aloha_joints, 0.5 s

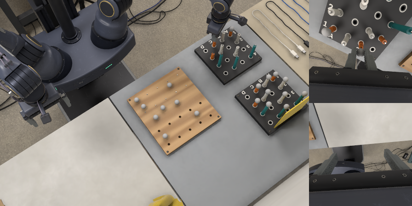R joints -11 4 4 94 -20 87 16, 385 -225 1060, 0 0 -100, 0 -100 0, 110. L joints 25 16 -10 95 -16 59 -2, 381 473 885, 0 0 -100, 43 -90 0, 18. Torso joints 430. Base. Camera 939 -141 2063, -36 19 -92, 56 83 -5
[0.445, 0.279, -0.168, 1.660, -0.283, 1.024, -0.033, 0.16, -0.184, 0.073, 0.067, 1.642, -0.343, 1.521, 0.285, 1.00, 0.430, 0.000, 0.000, 0.000]

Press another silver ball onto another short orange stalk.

[0.441, 0.278, -0.167, 1.662, -0.284, 1.023, -0.028, 0.00, -0.184, 0.073, 0.067, 1.642, -0.343, 1.521, 0.285, 1.00, 0.430, 0.000, 0.000, 0.000]
